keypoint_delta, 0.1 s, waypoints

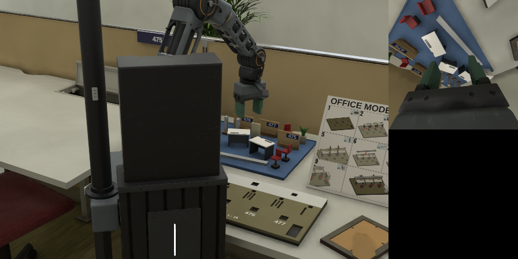R 184 623 1635, 0 100 0, -86 -1 -51, 60. Base. Camera 812, 0 39 92, 100 0 0

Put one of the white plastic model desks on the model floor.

R550586530493498513509500490 B500500500
